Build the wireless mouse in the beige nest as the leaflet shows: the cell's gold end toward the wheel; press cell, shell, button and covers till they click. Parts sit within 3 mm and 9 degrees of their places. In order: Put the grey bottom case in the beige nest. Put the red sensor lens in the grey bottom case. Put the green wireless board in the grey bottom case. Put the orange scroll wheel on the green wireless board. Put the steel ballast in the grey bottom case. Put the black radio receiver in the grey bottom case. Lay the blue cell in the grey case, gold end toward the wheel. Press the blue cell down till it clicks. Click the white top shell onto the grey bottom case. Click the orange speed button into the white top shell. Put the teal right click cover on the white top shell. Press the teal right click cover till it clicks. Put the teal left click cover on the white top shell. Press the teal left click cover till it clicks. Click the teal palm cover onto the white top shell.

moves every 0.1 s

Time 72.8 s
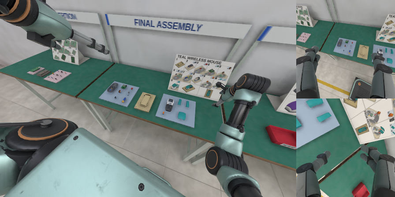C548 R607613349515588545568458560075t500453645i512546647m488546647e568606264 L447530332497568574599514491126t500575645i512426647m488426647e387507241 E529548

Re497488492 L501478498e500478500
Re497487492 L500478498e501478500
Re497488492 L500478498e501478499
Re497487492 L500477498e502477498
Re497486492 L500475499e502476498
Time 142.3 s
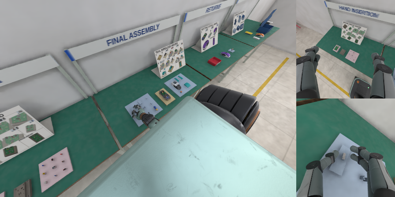C556 R469691351445554564543453577027t500475647i512519647m488520646e550628259 L387528217430568522541514590126t500575645i512426647m488426647e451504130 E458556

Rt500504499
hold
hold
Rt500498501i500503501m500503501
R501499500t500485504i500516504m500516504
Rt500467505i500535504m500534504
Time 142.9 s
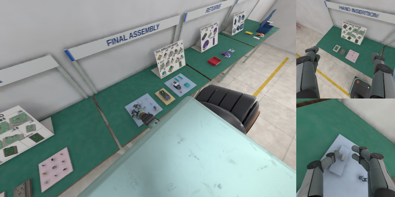C556 R469690351445554564544453577039t500472648i512527649m488527649e550628259 L387528217430568522541514590126t500575645i512426647m488426647e451504130 E458556

Rt500453500i500543501m500547500
Rt500462497i500540496m500537497
Ri500526495m500525495
Rt500489496
hold
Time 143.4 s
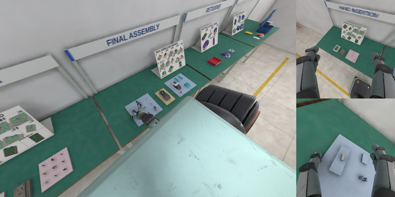C556 R469690351445554564544453577126t500428646i512573647m488572647e551628259 L387528217430568522541514590126t500575645i512426647m488426647e451504130 E458556

hold
R500500502494501495500t500502500i500497500m500497500
R499499503488502490500t500514500i500488500m500488500
R498498504483503487500t500513500m500488500
R498499504479503485500t500510499i500490499m500489499
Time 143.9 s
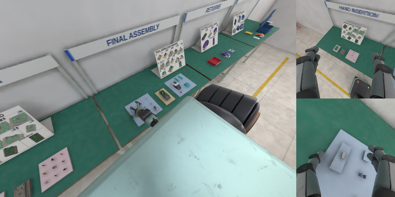C556 R469691352457573553540462584107t500438646i512563647m488562647e547628262 L387528217430568522541514590126t500575645i512426647m488426647e451504131 E458556

R497499504478503484500t500506499i500490499m500489499
R498500504478503483500t500505500i500489500m500488500
R498501504478503483500t500505500i500488500m500487500
R498500505477504483500t500506500i500488499m500487496
R499501504478504483500t500507500i500488495m500488492
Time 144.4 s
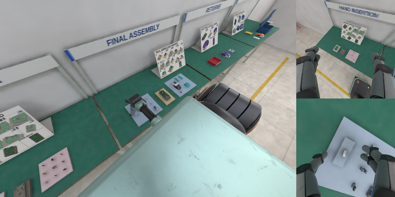C556 R468692353485597520538487592082t500446645i512546646m488543645e532629281 L387528217430568522541514590126t500575645i512426647m488426647e452504130 E458556

R499502504479503485500t500508500i500488489m500487485
R499503503484502489500t500509499i500487485m500488487
R500503501490501493500t500509496i500489489m500489492
R501502499t500509492i500489494m500489497
R501500499499500499500t500510488i500490498m500488499
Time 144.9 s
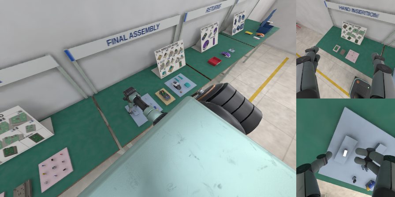C556 R468693353500600500539500592050t500460640i512528631m488526631e522625295 L387528217430568522541514590126t500575645i512426647m488426647e452504130 E458556

Rt500512487i500489499m500495499
R501499500t500510491i500494499m500495500
Rt500508496i500495500
Rt500506499m500497500
Rt500505500m500498500
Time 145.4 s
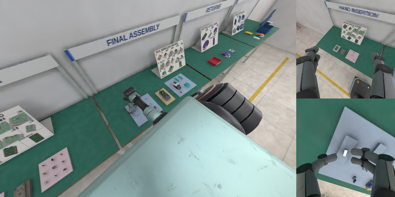C556 R468693354500600500539500592029t500473629i512519631m488519631e522625295 L387528217430568522541514590126t500575645i512426647m488426647e452504130 E458556

Rt500508500
Rt500506500
Rt500503500
Rt500501499i500497499m500497499
Rt500501500i500499500m500500501
R501503500t500502499i500498499m500498499
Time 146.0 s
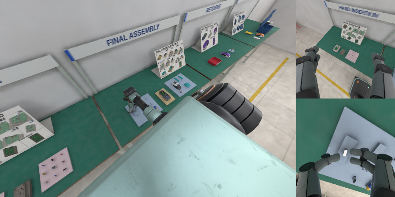C556 R468693354500600500539500592020t500480629i512517630m488517630e522625295 L387528217430568522541514590126t500575645i512426647m488426647e452504130 E458556

R501508499t500501500i500501500m500501500
R501510499500499500500m500501500
R501510499
R500507499
R501503499
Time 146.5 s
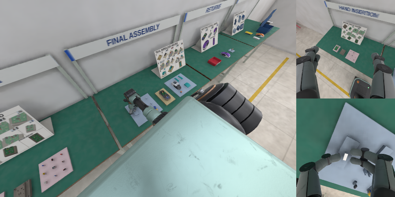C556 R468698353500600500538500592020t500481629i512518630m488518630e521625296 L387528217430568522541514590126t500575645i512426647m488426647e452504130 E458556

hold
Rt500504500i500496500m500496500
Rt500505500i500495500m500495500
hold
Rt500504500i500495500m500495500
Ri500495500m500495500
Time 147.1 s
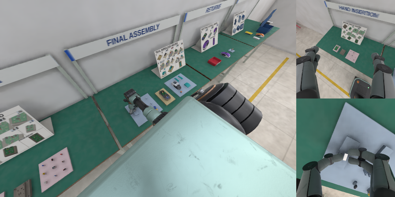C556 R468698353500600500538500592009t500486629i512512630m488512630e521625296 L387528217430568522541514590126t500575645i512426647m488426647e452504130 E458556

Rt500503500i500495500m500495500
Rt500503500i500495500m500495500
Rt500504500i500495500m500495500
Rt500504500i500495500m500495500
Rt500500499i500500499m500499499
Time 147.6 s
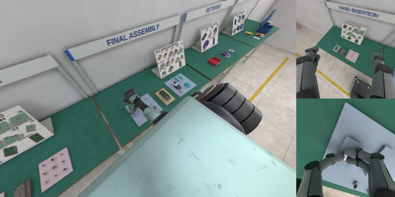C556 R468698353500600500538500592000t500489630i512505631m488508632e521625296 L387528217430568522541514590126t500575645i512426647m488426647e452504130 E458556

Rt500502498i500500499m500497498
Rt500503497i500500499m500497497
Ri500499499
Rt500504498i500498499m500495497
hold
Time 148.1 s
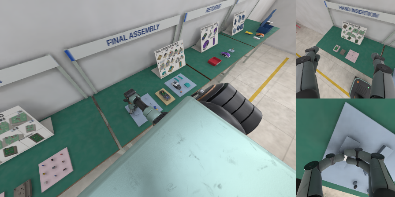C556 R468698353500600500538500592000t500489629i512505629m488508631e521625296 L387528217430568522541514590126t500575645i512426647m488426647e452504130 E458556

hold
hold
R501491500
R502481500
R508474503500501500500
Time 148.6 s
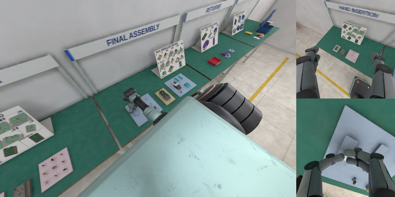C556 R469693353500600500538500592000t500489629i512504629m488508631e522625295 L387528217430568522541514590126t500575645i512426647m488426647e452504130 E458556

R517473508
R529480515500502500500
R540489521500503500500
R547496523499504500500
R549498525499504500500
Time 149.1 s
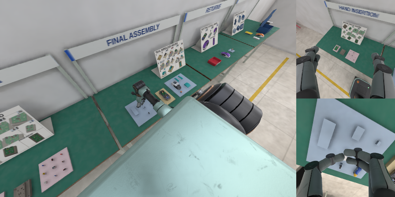C556 R487686363500600500543500590000t500489629i512504629m488508631e536626301 L387528217430568522541514590126t500575645i512426647m488426647e451504130 E458556

R547500524499504499500
R547499525500503499500
R547499524500503500500
R548499524500504500500
R547499524500504500500
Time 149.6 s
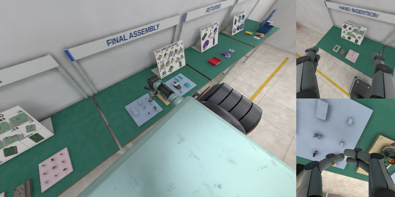C556 R512686377501600499549500587000t500489629i512504629m488508631e555620312 L387528217430568522541514590126t500575645i512426647m488426647e451504130 E458556

R548499524500503500500
R547499524500503500500
R546499524500504499500
R547500524500504499500
R545501523500503500500
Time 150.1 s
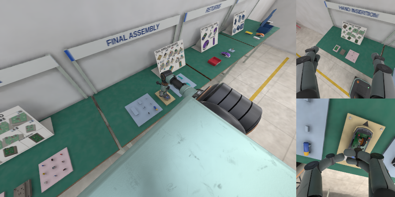C556 R537687390502600498555501584000t500489629i512504629m488508631e569610320 L387528217430568522541514590126t500575645i512426647m488426647e451504130 E458556

R536506518500502500500
R528512514500502500500
R515514507
R505511502
R500507499501500499500
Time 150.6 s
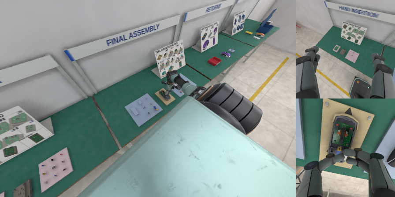C556 R547693395501600498557501582000t500489629i512504629m488508631e568608324 L387528217430568522541514590126t500575645i512426647m488426647e451504130 E458556

hold
hold
hold
hold
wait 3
R500498499
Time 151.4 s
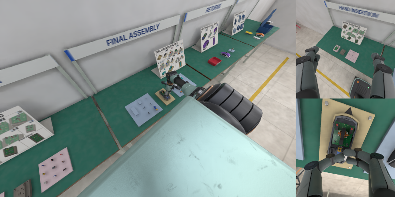C556 R547693395502600498557500582000t500489629i512504629m488508631e567608324 L387528217430568522541514590126t500575645i512426647m488426647e451504130 E458556

R500498498
hold
hold
hold
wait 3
R500499499501500505500
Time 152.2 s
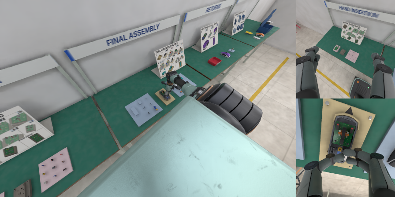C556 R547693394502600498557500582000t500489629i512504629m488508631e568608324 L387528217430568522541514590126t500575645i512426647m488426647e451504130 E458556

R501499498502500510500
R502499498503499512500
R502500498503499512500
R501500498502499512500
R501500499502499512500
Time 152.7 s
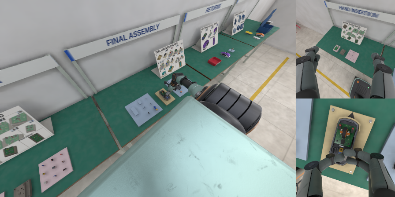C556 R547693394480598502554509583000t500489629i512504629m488508631e576605322 L387528217430568522541514590126t500575645i512426647m488426647e451504130 E458556

R501501499502500507500
R501501500501500503500
R500501499
hold
R501500499
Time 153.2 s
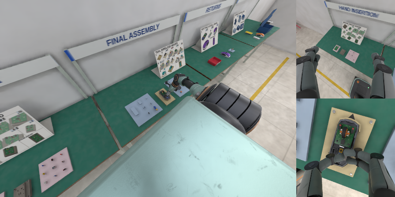C556 R547694394475597504554511584000t500489629i512504629m488508631e577605321 L387528217430568522541514590126t500575645i512426647m488426647e451504130 E458556

R501500500
R501500501
R501499500501500499500
R500499499503501496500t500503499m500494496
R499500498505502493500
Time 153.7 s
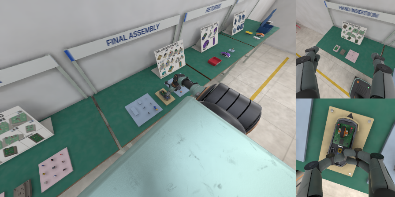C556 R547694394477597505555508583000t500489629i512504629m488508631e577605320 L387528217430568522541514590126t500575645i512426647m488426647e451504130 E458556

R499500497505502493500
R499499497504501494500
R499499498503501494500
R499500498502501494500
R499501499497501494500
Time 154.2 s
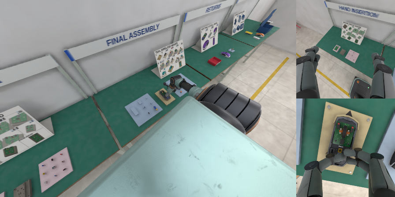C556 R547695394489599512557496582000t500489630i512504629m488508630e578607318 L387528217430568522541514590126t500575645i512426647m488426647e451504130 E458556

R499501501492501493500
R498501502490500492500
R497501501490500493500
R498499500494500495500
hold
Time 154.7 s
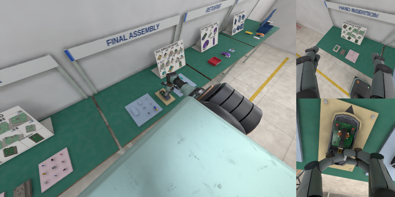C556 R547696394502600498557501582000t500489630i512504629m488507630e566609324 L387528217430568522541514590126t500575645i512426647m488426647e452504130 E458556

hold
hold
Rt500502499m500497499
Rt500500499m500499500
Rt500498500i500502500m500502500
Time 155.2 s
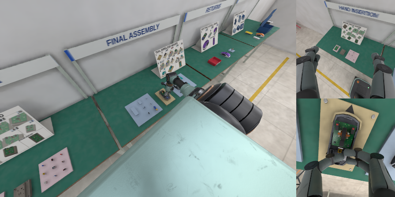C556 R547696394502600498557501582000t500488630i512504629m488507630e566609324 L387528217430568522541514590126t500575645i512426647m488426647e451504130 E458556

Rt500497500i500503500m500503500
Rt500495500i500505500m500505500
Ri500509501m500507500
Rt500497499i500508501
Ri500507501
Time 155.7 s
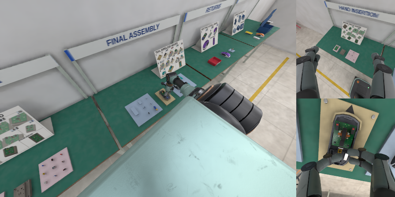C556 R547696394502600498557501582013t500483630i512513630m488514630e566609324 L387528217430568522541514590126t500575645i512426647m488426647e451504130 E458556

Ri500504501
hold
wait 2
R500493499t500501500
R500487499
R501481499
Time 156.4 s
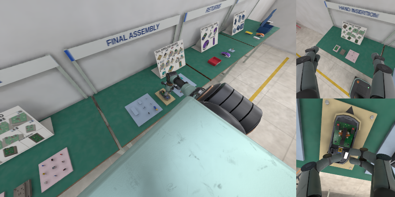C556 R547693394502600498557501582015t500483629i512515630m488515630e567608323 L387528217430568522541514590126t500575645i512426647m488426647e451504130 E458556

R501479499
R500483499
R500489499
R500494499
hold
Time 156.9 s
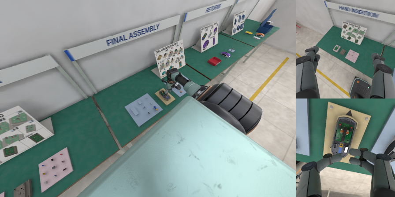C556 R547686394502600498557501582015t500484629i512515630m488515630e572606323 L387528217430568522541514590126t500575645i512426647m488426647e451504130 E458556

hold
hold
hold
R496496495500495501500t500496500i500504500m500504500
R491494489500490501500
R485495482500484502500
